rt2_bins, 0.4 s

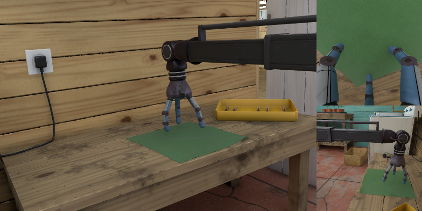R 675 702 462, -3 -3 -100, 21 98 -4, 112, tips 0 -74 150, 51 30 151, -50 29 152. Camera -368 528 762, 95 23 -22, 22 -97 -6

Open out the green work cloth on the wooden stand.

0 131 104 128 134 127 223 96 128 132 128 120 123 128 136 123 128
